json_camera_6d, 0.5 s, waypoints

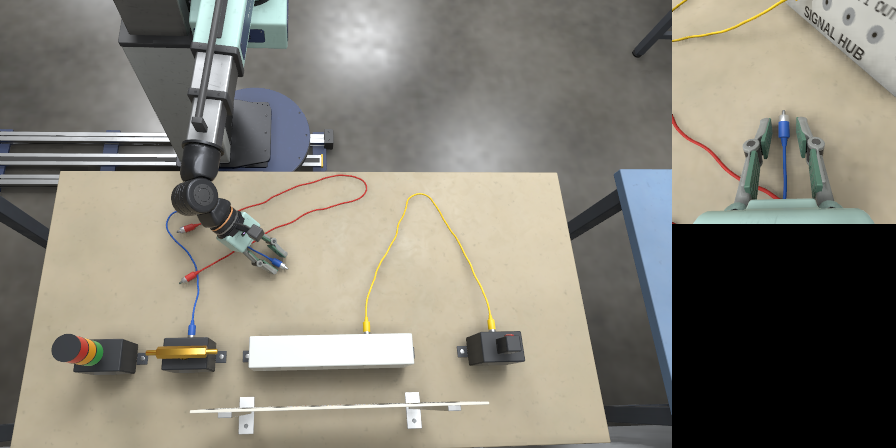R -136 79 1084, 62 58 53, -48 81 -33, 32. Camera 1073, 6 -34 -94
{"arm": {"position": [-0.136, 0.079, 1.084], "rotation": [0.623, 0.045, -0.781, -0.476, 0.814, -0.333], "gripper": 0.032}}

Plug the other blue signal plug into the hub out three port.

{"arm": {"position": [-0.136, 0.080, 1.084], "rotation": [0.617, 0.055, -0.785, -0.484, 0.813, -0.324], "gripper": 0.000}}
